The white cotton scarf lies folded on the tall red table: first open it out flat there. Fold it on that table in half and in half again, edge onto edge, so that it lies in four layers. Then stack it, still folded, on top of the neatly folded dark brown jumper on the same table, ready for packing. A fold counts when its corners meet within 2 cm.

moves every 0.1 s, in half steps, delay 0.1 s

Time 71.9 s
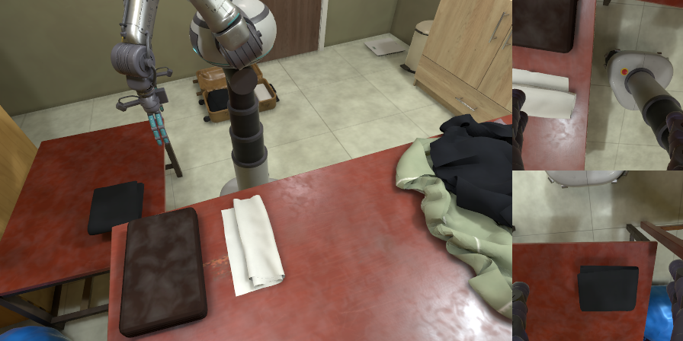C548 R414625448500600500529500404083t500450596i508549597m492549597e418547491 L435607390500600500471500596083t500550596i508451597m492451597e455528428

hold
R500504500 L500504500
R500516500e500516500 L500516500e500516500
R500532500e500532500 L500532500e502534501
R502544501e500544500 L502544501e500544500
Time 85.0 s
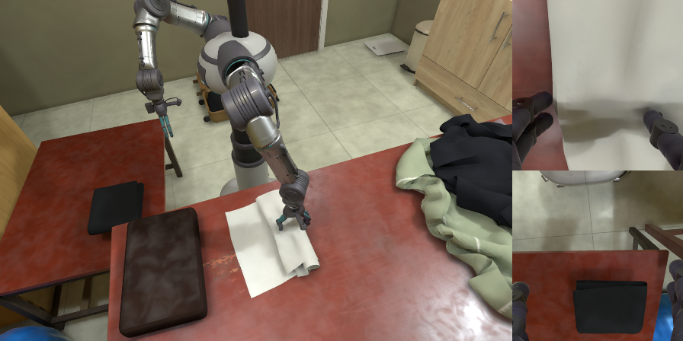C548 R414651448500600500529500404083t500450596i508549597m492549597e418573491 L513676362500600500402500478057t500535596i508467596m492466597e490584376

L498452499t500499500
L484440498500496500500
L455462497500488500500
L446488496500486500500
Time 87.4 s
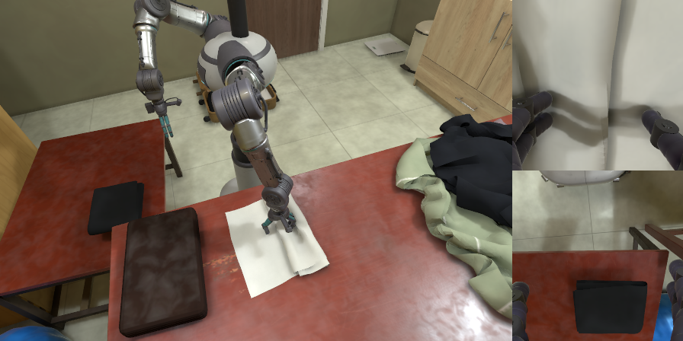C548 R414651448500600500529500404083t500450596i508549597m492549597e418573491 L503678361500600500404500471056t500534596i508467596m492467597e485584375

Lt500497500i500504500m500503500
Lt500495500i500506500m500505500
Lm500505500
Li500505500m500505500
Li500505500m500505500
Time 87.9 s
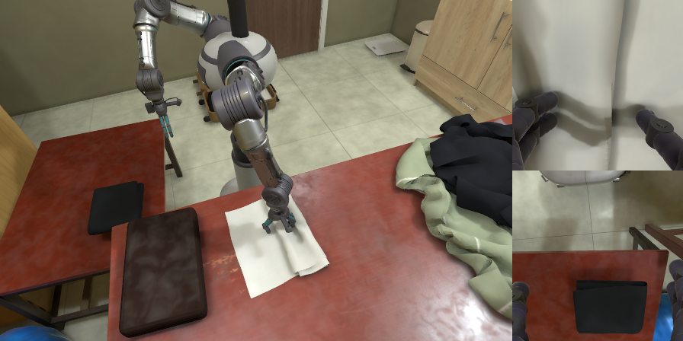C548 R414651448500600500529500404083t500450596i508549597m492549597e418573491 L503678361500600500404500471046t500529596i508472596m492471597e485584375

Lt500499500i500505500m500505500
Lt500497500i500505500m500505500
Lt500495500i500505500m500505500
Lt500495500i500505500m500505500
Lt500495500i500505500m500505500
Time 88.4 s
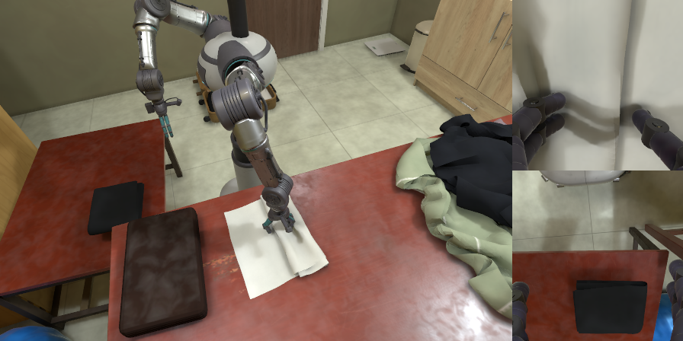C548 R414651448500600500529500404083t500450596i508549597m492549597e418573491 L503678361500600500404500471039t500526596i508476596m492476597e485584375

Lt500495500i500505500m500505500
Lt500495500i500505500m500505500
Lt500495500i500505500m500505500
Lt500495500i500505500m500505500
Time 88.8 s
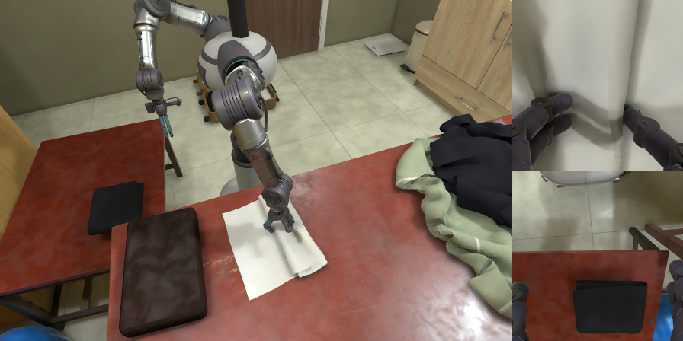C548 R414651448500600500529500404083t500450596i508549597m492549597e418573491 L503678361500600500404500471028t500520596i508481597m492480597e485584375

Lt500495500i500505500m500505500
Lt500495500i500505500m500505500
Lt500496500i500505500m500505500
Lt500495500i500505500m500505500
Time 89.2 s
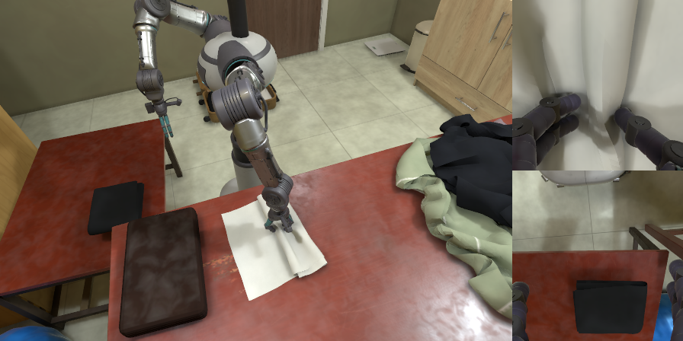C548 R414651448500600500529500404083t500450596i508549597m492549597e418573491 L503678361500600500404500471018t500515596i508485597m492485597e485584375

Lt500495500i500505500m500505500
Lt500495500i500505500m500505500
Lt500495500i500505500m500505500
L500502500t500494500i500506500m500505500
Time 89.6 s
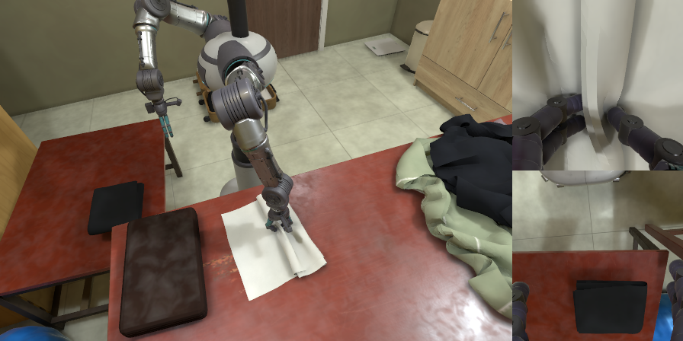C548 R414651448500600500529500404083t500450596i508549597m492549597e418573491 L503678361500600500404500471011t500511596i508489597m492489597e485584375

Lt500494500i500506500m500506500
Lt500494499i500506499m500506499
Lt500493499i500507499m500507499
Lt500492499i500507499m500508499
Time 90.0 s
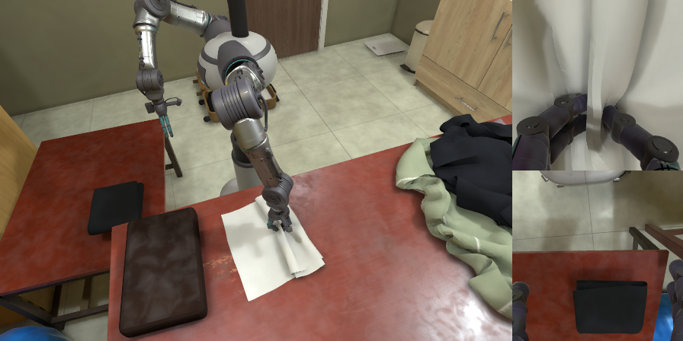C548 R414651448500600500529500404083t500450596i508549597m492549597e418573491 L503677361500600500404500471004t500507597i508492598m492492598e485584375

Lt500497499i500507499
Lt500489495i500509496m500509496
Lt500474482i500521488m500522487
Lt500465467i500530478m500530477
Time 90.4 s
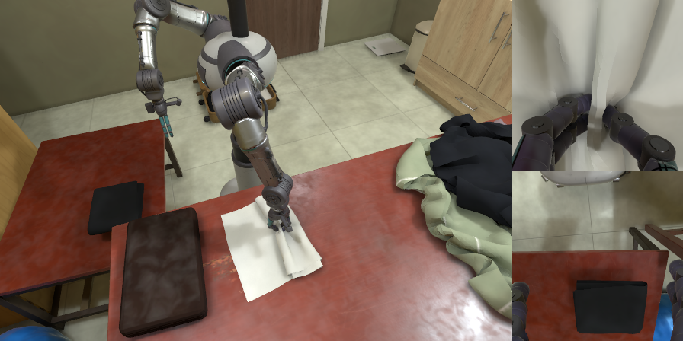C548 R414651448500600500529500404083t500450596i508549597m492549597e418573491 L503677361500600500404500471002t500506597i508494598m492493598e485584375

Lt500465461i500532474m500533473
Lt500466463i500532475m500533474
Lm500532474
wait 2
L515474505
L533446509
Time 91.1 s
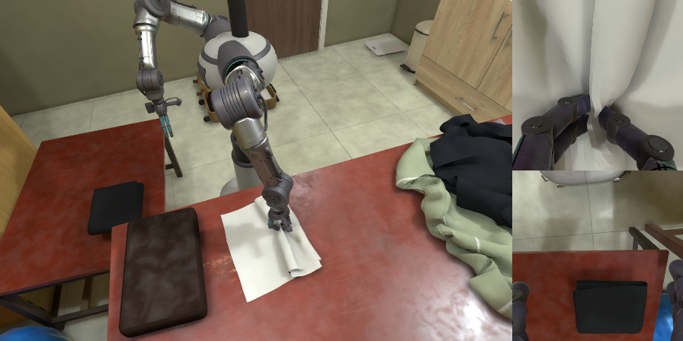C548 R414651448500600500529500404083t500450596i508549597m492549597e418573491 L504675362500600500404500472000t500504596i508494597m492495597e485582376

L548440515m500531475
L559450519
L569472522e513500500
L573492522e515522488
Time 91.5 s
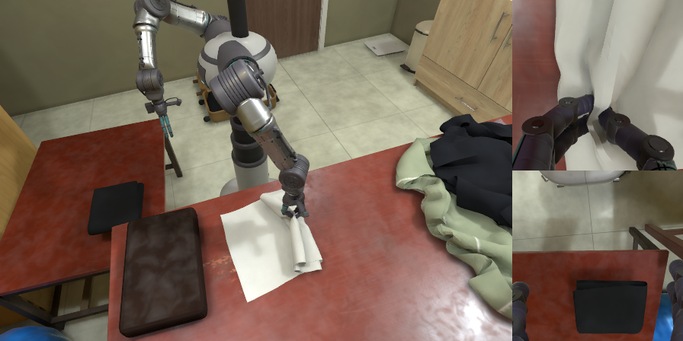C548 R414651448500600500529500404083t500450596i508549597m492549597e418573491 L516665365500600500404500471000t500504596i508494597m492495597e486577378

L573512522e525536483
L569530522e535552480
L561548519e536562481
L548554515
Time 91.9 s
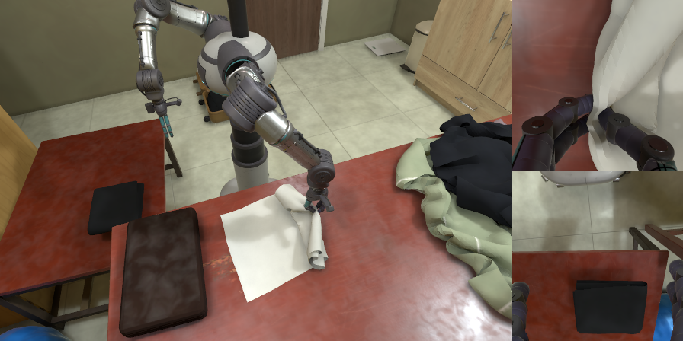C548 R414651448500600500529500404083t500450596i508549597m492549597e418573491 L531671370500600500404500471000t500504596i508494597m492495597e493588374

L527536507
L509514503
hold
hold
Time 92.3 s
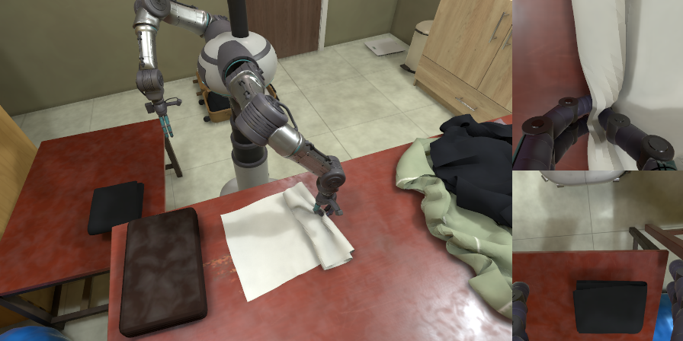C548 R414651448500600500529500404083t500450596i508549597m492549597e418573491 L535676371500600500404500471000t500504596i508494597m492495597e496593374

hold
Lt500469468i500528479m500528479
Lt500483486i500511493m500511493
Lt500505498i500485500m500485500
Lt500529500i500473499m500473499
Lt500534500i500471499m500471499
Lt500527500i500481499m500481499
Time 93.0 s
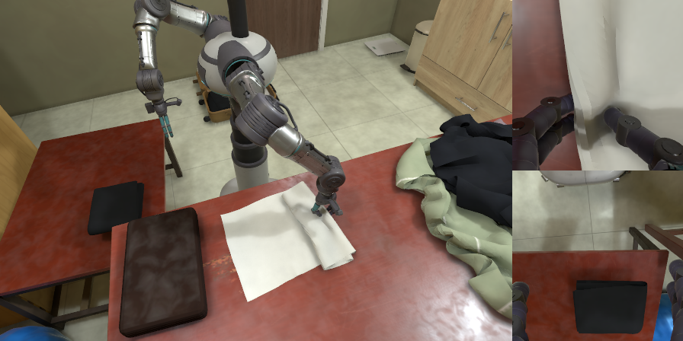C548 R414651448500600500529500404083t500450596i508549597m492549597e418573491 L535676371500600500404500471039t500524597i508474597m492474597e496593374

Lt500510499i500493499m500492499
Li500499500m500499500
L498480499t500501500i500499500m500499500
L492444497500502500500t500505500i500495500m500495500
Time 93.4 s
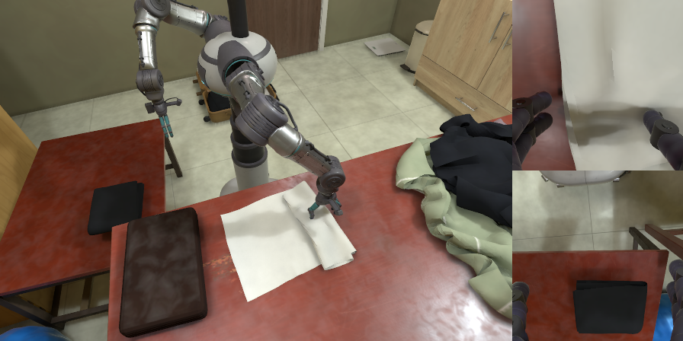C548 R414651448500600500529500404083t500450596i508549597m492549597e418573491 L534674371500600500404500471056t500534596i508467596m492467597e496592374

L489434496500510500500t500508500i500492500m500492500
L486458497500524500500t500510500i500489500m500489500
L484484497500534500500t500511500i500488500m500489500
L483496494500538500500t500509500m500491500
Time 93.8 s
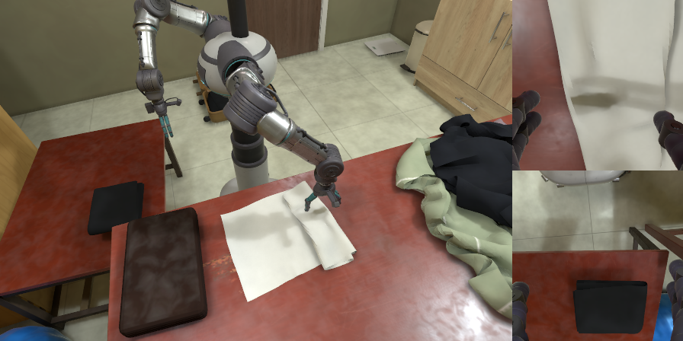C548 R414651448500600500529500404083t500450596i508549597m492549597e418573491 L532665370500600500401500487078t500545596i508455597m492455597e490585375

L481498493500538500500
L481500493500538500500
L479500495500538500500
L479500495500536500500
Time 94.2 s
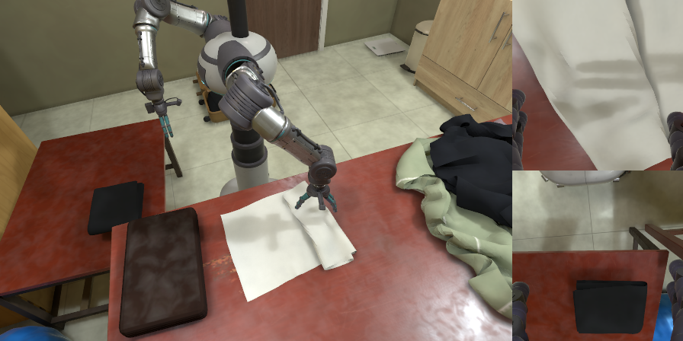C548 R414651448500600500529500404083t500450596i508549597m492549597e418573491 L527665368500600500401500515083t500550596i508451597m492450597e489583376

L479502493500536500500
L479502493500538500500
L479500495500538500500
L479500495500538500500
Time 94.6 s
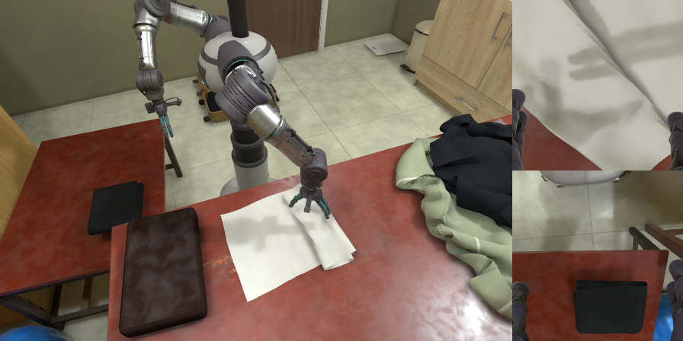C548 R414651448500600500529500404083t500450596i508549597m492549597e418573491 L523665367500600500408500539083t500551596i508451597m492450597e488581377

L479502493500536500500
L479502493500536500500
L479500495500538500500
L479500495500538500500
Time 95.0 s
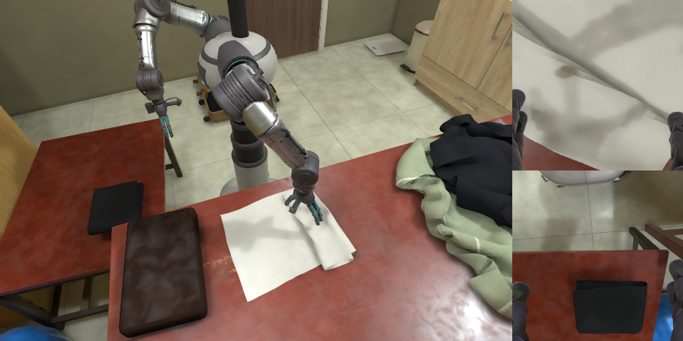C548 R414651448500600500529500404083t500450596i508549597m492549597e418573491 L518666366500600500425500566083t500551596i508451597m492450597e486579378

L479500493500536500500
L479500493500536500500
L479502495500538500500
L479502495500538500500
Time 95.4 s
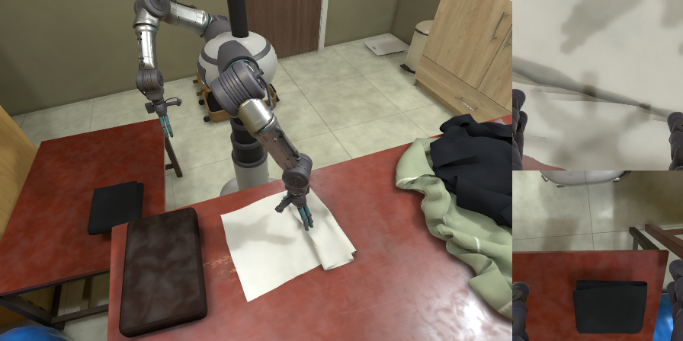C548 R414651448500600500529500404083t500450596i508549597m492549597e418573491 L513666364500600500446500584083t500551596i508451597m492450597e486577379

L479500493500538500500
L479500493500536500500
L482500496500530500500
L492500499500516500500
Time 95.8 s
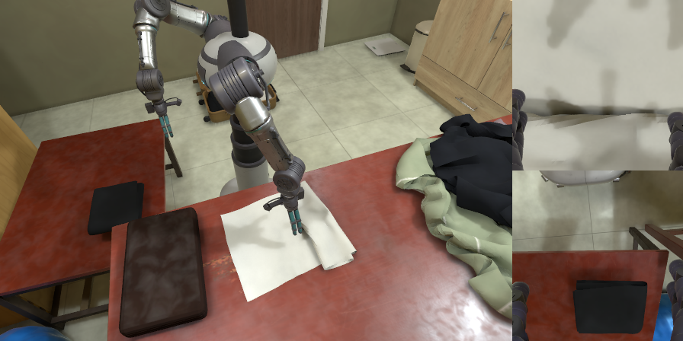C548 R414651448500600500529500404083t500450596i508549597m492549597e418573491 L509666363500600500470500595083t500551596i508451597m492450597e485576379

L498500499
hold
hold
L499526497500494500500
L500552494500490500500
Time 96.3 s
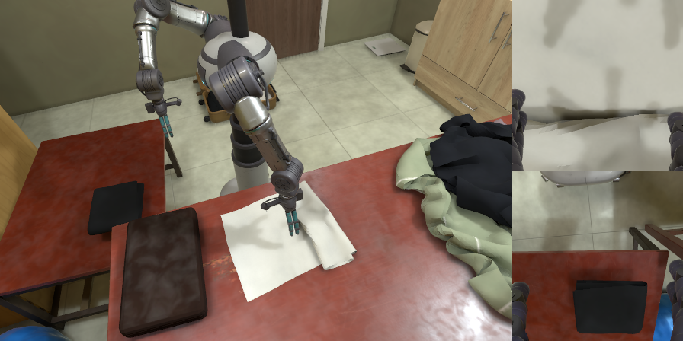C548 R414651448500600500529500404083t500450596i508549597m492549597e418573491 L509667363500600500471500596083t500551596i508451597m492450597e486577379

L500556494500490500500
L499548496500492500500
L501532498
L500516500
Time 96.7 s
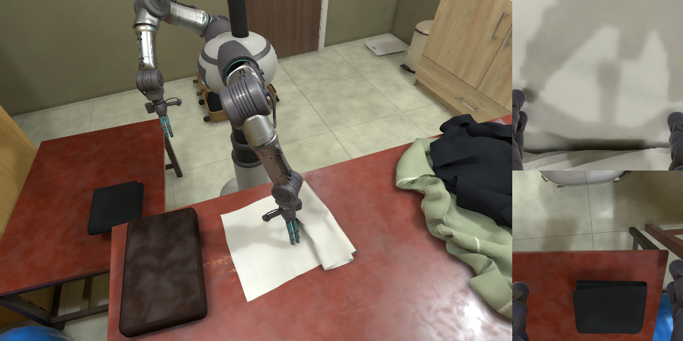C548 R414651448500600500529500404083t500450596i508549597m492549597e418573491 L509678361500600500465500594083t500551596i508451597m492450597e490585375

L504506501500494500500
L510506501502488501500m500501500
L520504505500478500500t500498501
L529504508500468500500i500502501m500503501e499512496
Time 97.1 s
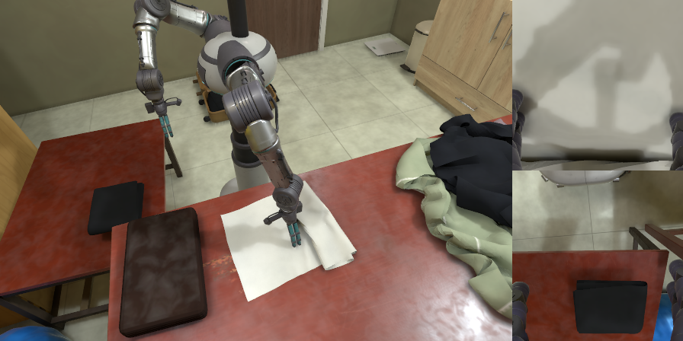C548 R414651448500600500529500404083t500450596i508549597m492549597e418573491 L510679361500600500459500591083t500552595i508449596m492448596e491586375

L533504508500464500500
L531504507500464500500t500496502m500504501
L531504509502464501500t500495503i500503502
L533504509502464501500t500494503i500504502m500504502
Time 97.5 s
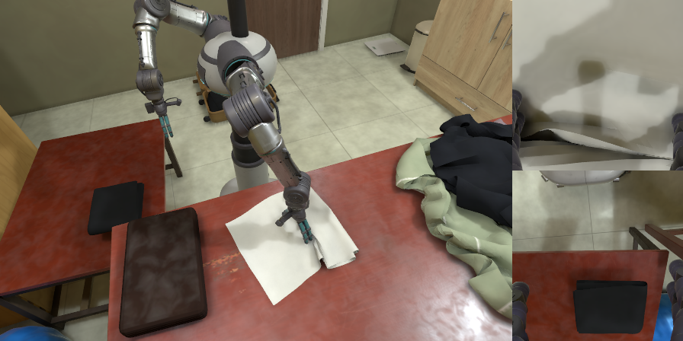C548 R414651448500600500529500404083t500450596i508549597m492549597e418573491 L516679363500600500437500578083t500553595i508449596m492450596e491588374

L533504509500464500500
L530504511500462500500t500493503
L531504513500462500500t500493502
L533506516500464500500i500504501
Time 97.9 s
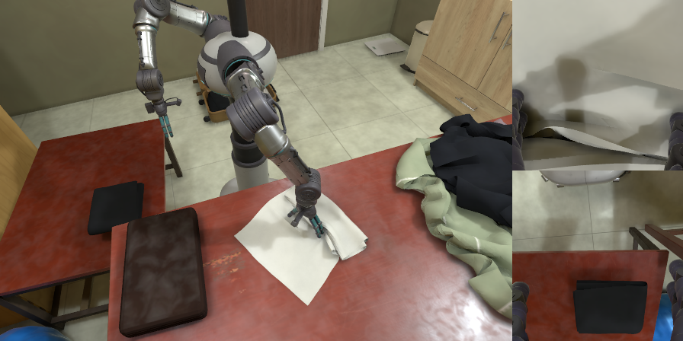C548 R414651448500600500529500404083t500450596i508549597m492549597e418573491 L522679365500600500419500558083t500552596i508450597m492451597e493590374

L534506518500464500500m500503501
L533506520502462501500t500494502i500503501
L533506520502462501500
L532506522500464500500
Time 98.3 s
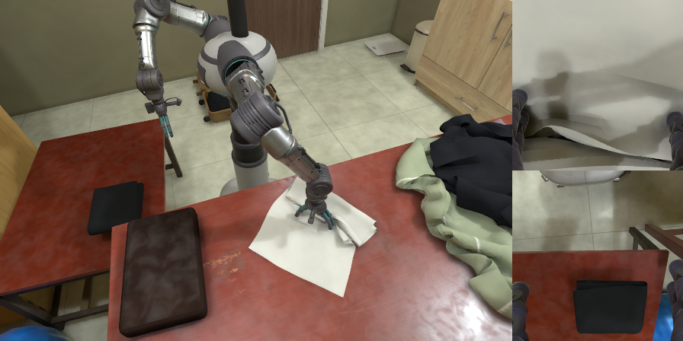C548 R414651448500600500529500404083t500450596i508549597m492549597e418573491 L529679368500600500406500534083t500549596i508451597m492451597e495593373

L532506524500464500500
L532506524502462501500i500502501
L532506524502462501500m500502501
L529506527499464502500
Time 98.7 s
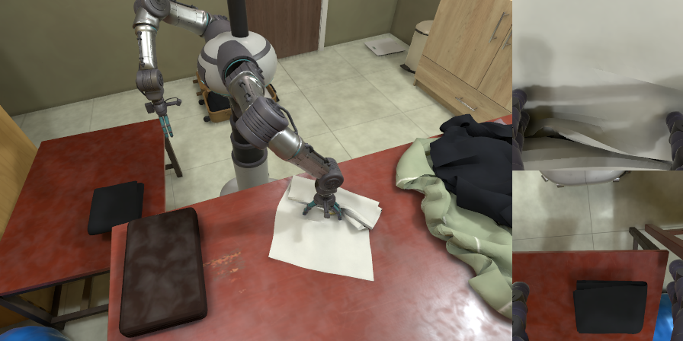C548 R414651448500600500529500404083t500450596i508549597m492549597e418573491 L536679373501600500400500508083t500549596i508451597m492451597e498596373

L530506536499464502500t500496502i500501501
L531506545500464500500m500502501
L529506551500466500500
L524506551502470501500
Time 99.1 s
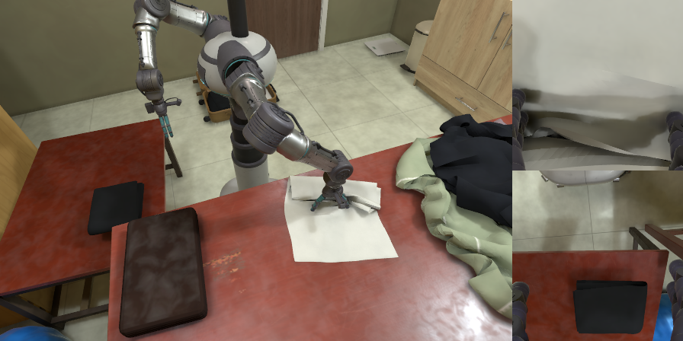C548 R414651448500600500529500404083t500450596i508549597m492549597e418573491 L542679381501600500402500483083t500551596i508450597m492451597e501600373

L515506535501482503500
L505506515499492502500i500503501
hold
hold
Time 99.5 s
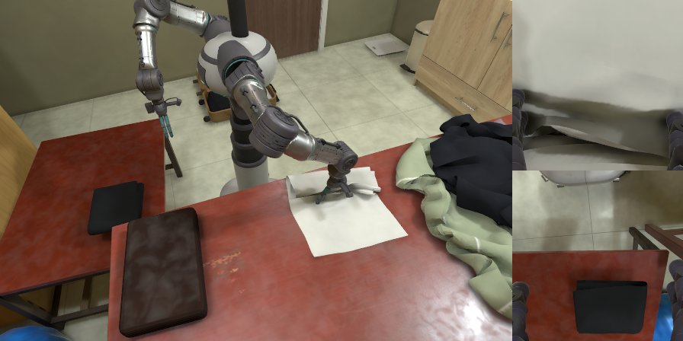C548 R414651448500600500529500404083t500450596i508549597m492549597e418573491 L545679386500600500404500471083t500550596i508450597m492450597e502602374

hold
L494506523i500503501
L490506545500496500500t500495503
L489506555m500503501
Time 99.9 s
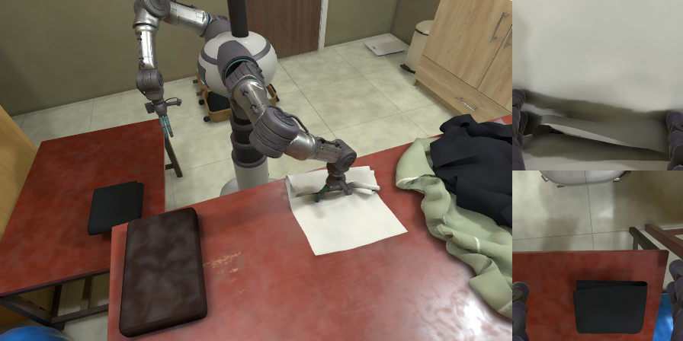C548 R414651448500600500529500404083t500450596i508549597m492549597e418573491 L544679391500600500405500470083t500551596i508451597m492450597e503603374

L487506555502496501500i500503501
L487506555502496501500
L489506555500496500500t500493502
L489506555500496500500
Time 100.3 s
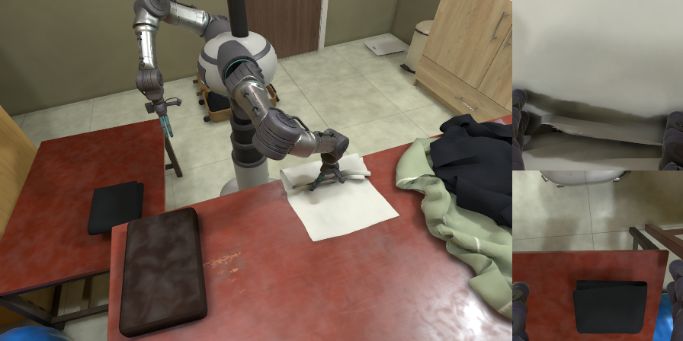C548 R414651448500600500529500404083t500450596i508549597m492549597e418573491 L542679402500600500405500468083t500551596i508451597m492451597e504605374

L487506555
L488506553502496501500t500494501i500502500
L489506549
L493506531500498500500i500501500
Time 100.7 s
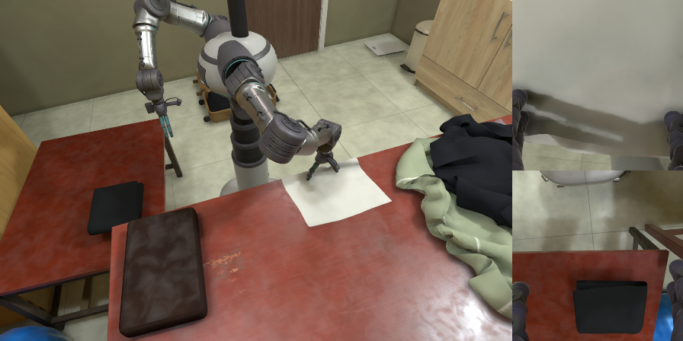C548 R414651448500600500529500404083t500450596i508549597m492549597e418573491 L539679413500600500406500465083t500548596i508452597m492451597e508609376

Lt500497501
hold
Lm500502501
Lt500498502
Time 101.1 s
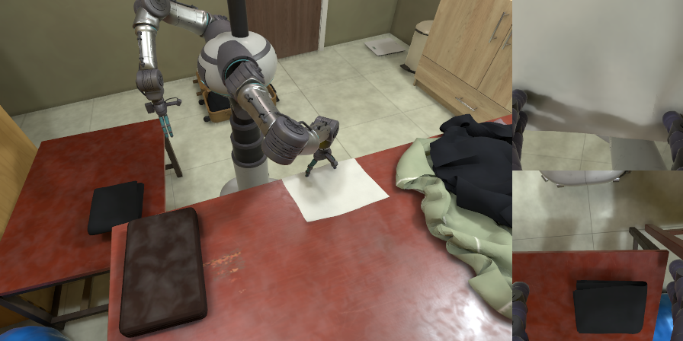C548 R414651448500600500529500404083t500450596i508549597m492549597e418573491 L539679414500600500406500465083t500548596i508452596m492451597e508610376

Lt500499502i500500501
Lt500499501
hold
Lt500499500
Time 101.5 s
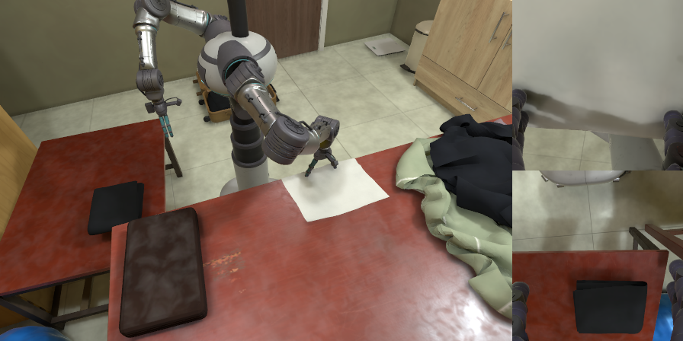C548 R414651448500600500529500404083t500450596i508549597m492549597e418573491 L539679415500600500406500465083t500549597i508451597m492451597e508610376

hold
hold
Lt500499500
hold
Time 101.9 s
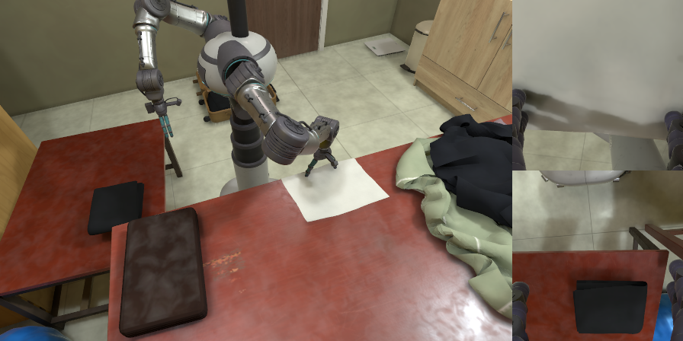C548 R414651448500600500529500404083t500450596i508549597m492549597e418573491 L539679415500600500406500465083t500549596i508451597m492451597e508610376

Lt500499500m500501500
Lt500500501
Li500501500
hold
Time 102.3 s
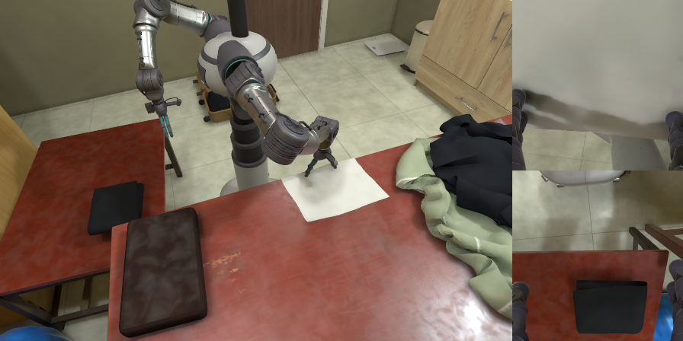C548 R414651448500600500529500404083t500450596i508549597m492549597e418573491 L539679415500600500406500465083t500551596i508451597m492451597e508610376

Lt500498500
hold
hold
Lm500502501
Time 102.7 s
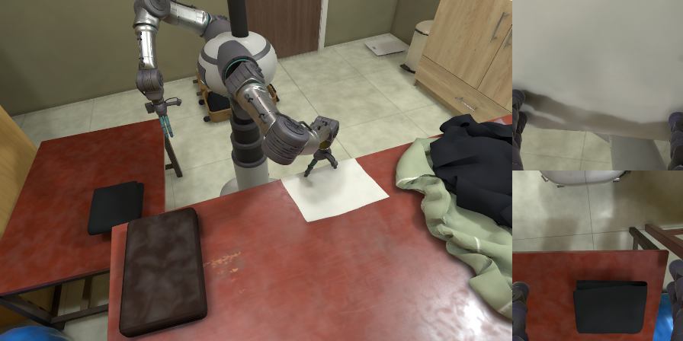C548 R414651448500600500529500404083t500450596i508549597m492549597e418573491 L539679415500600500406500465083t500551595i508450596m492450596e508610376

Lt500497501
hold
Lt500496502i500502501
hold
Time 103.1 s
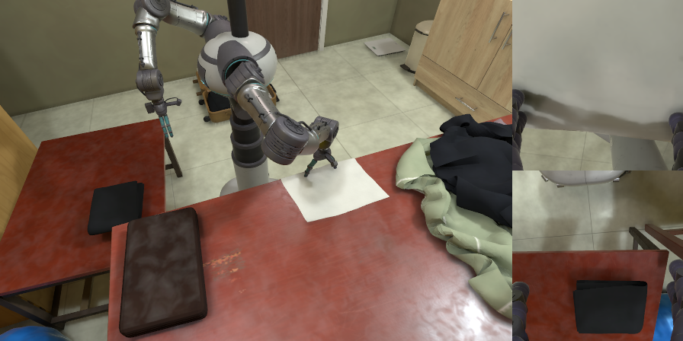C548 R414651448500600500529500404083t500450596i508549597m492549597e418573491 L539679415501600500406501465083t500551595i508450596m492450596e508610376

hold
Lt500496502m500503501
hold
Lt500495502
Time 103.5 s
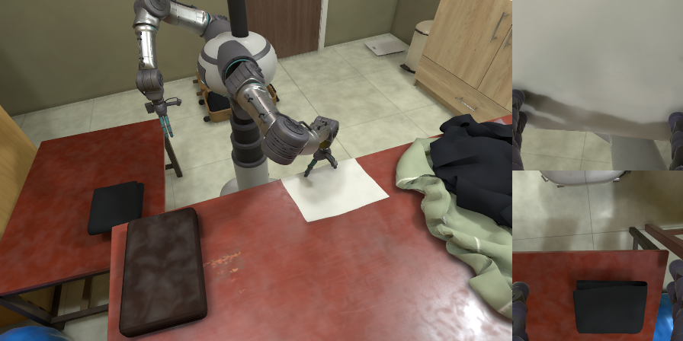C548 R414651448500600500529500404083t500450596i508549597m492549597e418573491 L539679415500600500406500465083t500551595i508450596m492450596e508610376

hold
Li500503501
hold
Lm500503502
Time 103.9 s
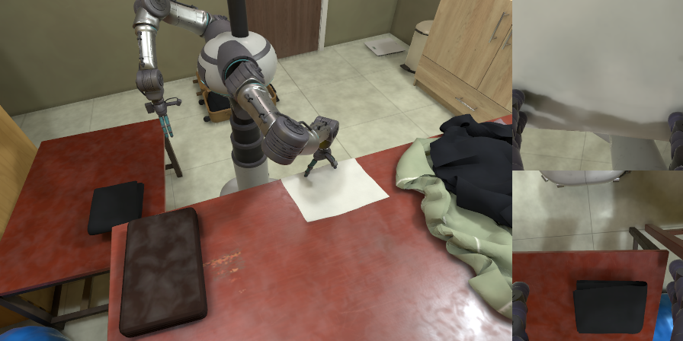C548 R414651448500600500529500404083t500450596i508549597m492549597e418573491 L539679415500600500406500465083t500551595i508450596m492450596e508610376

Lt500494503
hold
hold
hold
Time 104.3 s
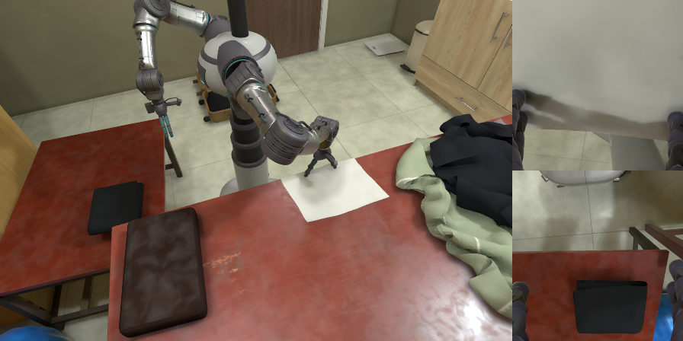C548 R414651448500600500529500404083t500450596i508549597m492549597e418573491 L539679415500600500406500465083t500551596i508451597m492451597e508610376

hold
Lt500494502
Li500502502
hold
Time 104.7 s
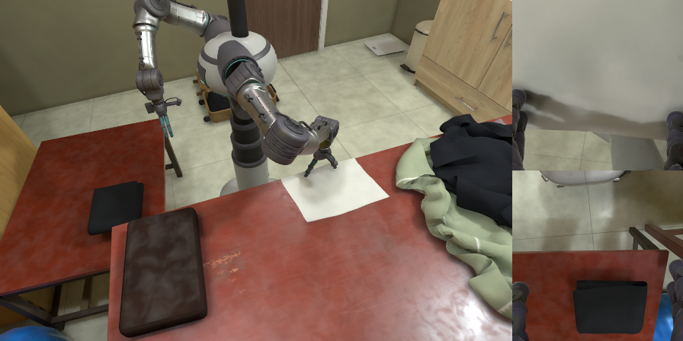C548 R414651448500600500529500404083t500450596i508549597m492549597e418573491 L539679415500600500406500465083t500550596i508451597m492450597e508610376

Lt500494502
Li500503501
hold
L506506483i500503500m500503500
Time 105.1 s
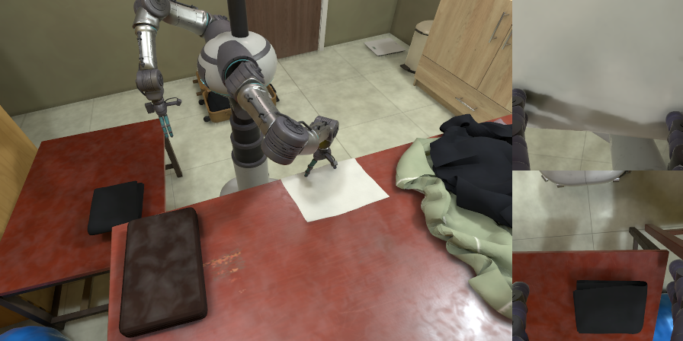C548 R414651448500600500529500404083t500450596i508549597m492549597e418573491 L539679415501600500406501465083t500550596i508451597m492451597e508610376

L513506458499502502500
L518506438499506502500m500503500
L521506433500506500500
L521506433500504500500
